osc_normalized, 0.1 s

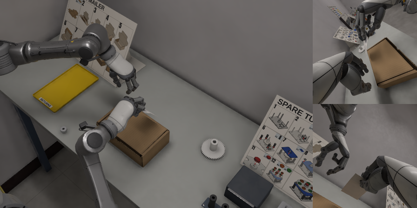R 640 -47 213, 77 -1 -64, 64 -1 77, 0, tips 17 44 133, 25 55 136, 6 56 134, -11 47 60. L 704 91 167, 10 6 -99, -19 98 4, 30, tips 15 -27 134, 25 -74 135, 6 -73 135, -11 -43 71. Base. Camera 61 -630 1202, 49 42 -76, 65 -76 0

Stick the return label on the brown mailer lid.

[0.004, 0.041, 0.004, 0.000, 0.000, 0.000, 1.00, 0.000, 0.000, 0.000, 0.000, 0.000, 0.000, 0.000, 0.000, 0.000, 0.000, 0.000, 0.000, 0.007, -0.002, -0.005, 0.007, 0.004, 0.009, 0.41, 0.000, 0.000, 0.000, 0.000, 0.000, 0.000, 0.000, 0.000, 0.000, 0.000, 0.000, 0.000, 0.000, 0.000, 0.000]
